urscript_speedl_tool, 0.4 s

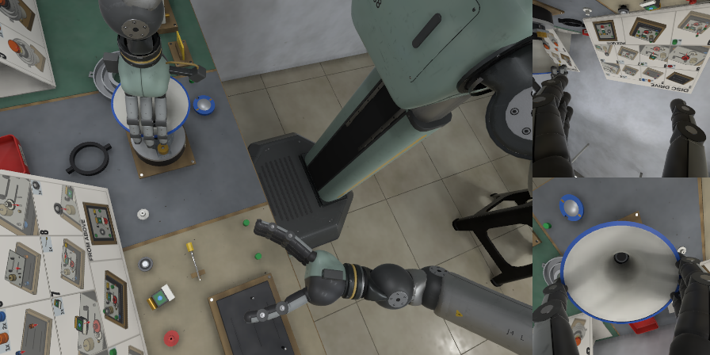R -101 589 352, 0 100 0, 5 0 -100, 126, tips 0 -78 143, 23 70 147, 0 77 145, -23 70 146. L 108 591 51, -99 10 11, -11 -4 -99, 126, tips 0 76 145, 23 -74 147, 0 -74 147, -23 -74 147. Base. Camera 766, 19 92 35, 98 -20 0

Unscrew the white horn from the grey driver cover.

speedl(in_tool([-0.001, 0.000, 0.000, 0.00, 0.00, -1.96]), a=5) # right
rq_move(6) # right
set_thumb([0.000, 0.000, 0.000]) # right
set_index([0.000, 0.000, 0.000]) # right
set_middle([0.000, 0.000, 0.000]) # right
set_ring([0.000, 0.000, 0.000]) # right
speedl(in_tool([0.000, 0.000, 0.000, 0.00, 0.00, 0.00]), a=5) # left
rq_move(0) # left
set_thumb([0.000, 0.000, 0.000]) # left
set_index([0.000, 0.000, 0.000]) # left
set_middle([0.000, 0.000, 0.000]) # left
set_ring([0.000, 0.000, 0.000]) # left
set_base([0.000, 0.000, 0.000])
